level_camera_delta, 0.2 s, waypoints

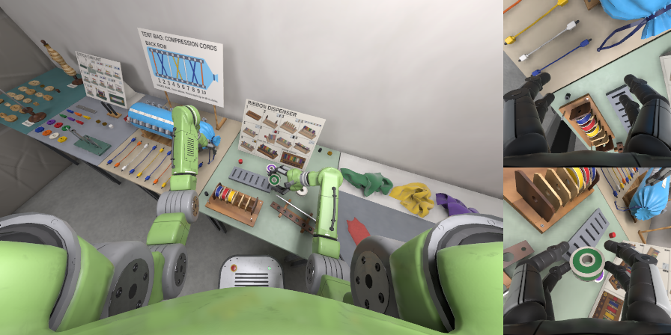R 108 695 374, -68 66 32, -24 -61 75, 51, tips 18 -33 147, 18 33 147, -18 34 146, -18 -34 147. L -243 651 482, -5 100 7, 80 0 60, 110, tips 18 63 147, 18 -63 147, -18 -62 147, -18 63 147. Base. Head 0 57. Camera 821, 0 84 54, 100 0 0

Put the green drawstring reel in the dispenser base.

R490499495508487492499t500500500i500500499m500492500r500507499 L500500500500500500501i500500500m500500500r500500500 B500500500 E499500
